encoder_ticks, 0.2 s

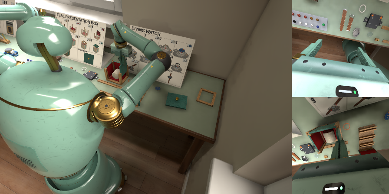R joints 122 21 -86 95 -120 121 34, 541 -56 141, -1 0 -100, 1 -100 0, 4. L joints 36 131 2 130 161 -95 60, 377 348 209, 0 0 -100, 0 -100 0, 110. Torso joints 122. Base. Camera -121 -505 749, 60 26 -76, 42 -91 2
3435,2281,1074,3126,688,3419,2429,4,2461,3536,2067,3532,3882,971,2726,110,122,0,0,2048

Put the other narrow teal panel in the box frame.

3399,2286,1071,3140,668,3398,2447,0,2461,3536,2067,3532,3882,971,2726,110,123,0,0,2048
